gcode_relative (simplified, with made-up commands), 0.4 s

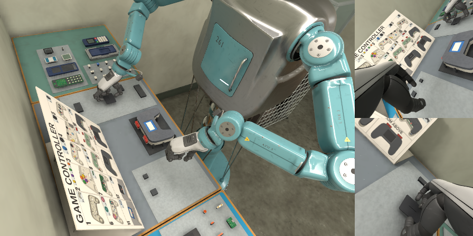R 470 -237 6, 0 0 -100, 100 0 0, 29, tips 16 16 107, 16 77 108, 6 43 74. L 399 191 110, 0 0 -100, -91 42 0, 21, tips 15 -22 124, 15 -72 125, 7 -43 74. Base. Camera 687 462 756, -44 -49 -76, -84 52 15

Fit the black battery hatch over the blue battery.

T1 G91 G1 X0.0 Y0.0 Z0.0 A0.0 B0.0 C0.0 S21.3
T1 M100 (thumb) 1.1 5.1 0.2
T1 M100 (index) 1.0 -5.2 -0.1
T2 G91 G1 X0.0 Y0.0 Z0.0 A0.0 B0.0 C0.0 S20.9
